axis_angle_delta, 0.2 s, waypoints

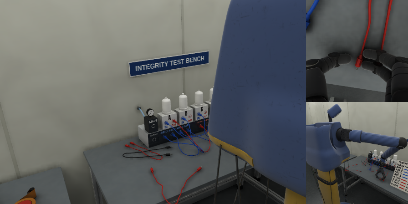R 449 -483 5, -14 -1 -99, 5 -100 0, 24, tips 0 -24 159, 15 22 160, -15 22 160. Base. Camera -361 719 799, 79 -52 -32, -57 -82 -6

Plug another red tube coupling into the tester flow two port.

position: 0.0 -0.1 -0.1; rotation: 0.99 0.12 -0.03 0.3; gripper: 2.4; thumb: 0.0 0.0 0.0; index: 0.0 0.0 0.0; middle: 0.0 0.1 0.0
